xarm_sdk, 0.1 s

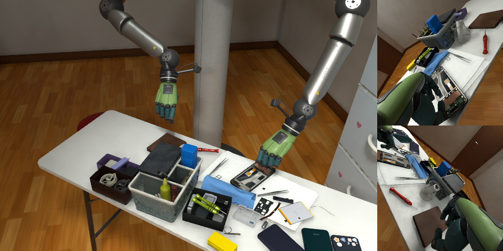R 402 -3 94, 6 1 -100, 93 35 6, 10, tips 18 29 106, 18 65 107, 7 43 74, -10 40 66, -22 39 59. L 435 365 39, 0 -3 -100, -86 52 -1, 4, tips 18 -33 107, 18 -61 108, 6 -43 74, -10 -40 66, -21 -39 60. Camera 1317 447 811, -75 -31 -59, -39 92 1
right.set_servo_cartesian([402.5, -3.3, 94.4, 176.7, 0.4, 110.7])
right.set_gripper_position(88)
right.move_thumb(17.7, 28.9, 106.1)
right.move_index(17.6, 64.6, 107.2)
right.move_middle(6.5, 43.1, 73.7)
right.move_ring(-10.0, 40.2, 65.8)
right.move_little(-21.6, 39.4, 59.3)
left.set_servo_cartesian([435.0, 365.0, 39.2, -179.2, -1.4, -121.2])
left.set_gripper_position(37)
left.move_thumb(17.8, -32.8, 106.6)
left.move_index(18.0, -60.8, 108.0)
left.move_middle(6.1, -43.3, 73.9)
left.move_ring(-9.8, -40.4, 66.1)
left.move_little(-21.2, -39.2, 59.5)

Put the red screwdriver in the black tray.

right.set_servo_cartesian([398.9, -56.0, 106.6, 176.9, 0.4, 110.7])
right.set_gripper_position(89)
right.move_thumb(17.6, 28.9, 106.1)
right.move_index(17.6, 64.5, 107.1)
right.move_middle(6.5, 43.2, 73.9)
right.move_ring(-10.0, 40.3, 65.6)
right.move_little(-21.2, 39.5, 59.1)
left.set_gripper_position(36)
left.move_thumb(17.7, -33.6, 105.8)
left.move_index(18.0, -60.4, 107.9)
left.move_middle(6.1, -43.4, 74.1)
left.move_little(-21.1, -38.9, 59.2)
